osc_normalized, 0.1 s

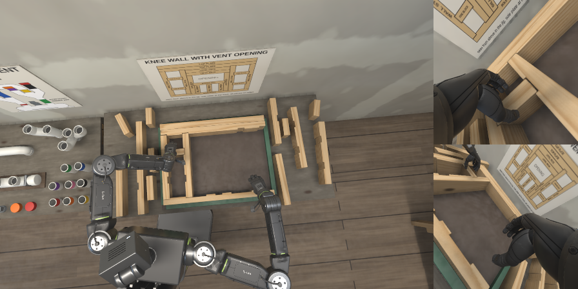R 375 -415 248, -1 0 -100, 88 48 -1, 49, tips 13 9 104, 18 70 105, 4 70 106, -10 70 103, -23 71 92. L 528 39 104, -3 3 -100, -99 -16 2, 49, tips 13 -9 104, 18 -70 105, 3 -70 105, -11 -70 102, -23 -71 92. Base. Camera 321 -240 1460, 20 3 -98, 12 -99 0

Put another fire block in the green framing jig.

[0.000, 0.000, 0.000, 0.000, 0.000, 0.000, -0.21, 0.000, 0.000, 0.000, 0.000, 0.000, 0.000, 0.000, 0.000, 0.000, 0.000, 0.000, 0.000, 0.000, 0.000, 0.000, -0.002, -0.002, 0.079, -0.018, -0.007, 0.000, -0.22, 0.000, 0.000, 0.000, 0.000, 0.000, 0.000, 0.000, 0.000, 0.000, 0.000, 0.000, 0.000, 0.000, 0.000, 0.000, 0.000, 0.000, 0.000]
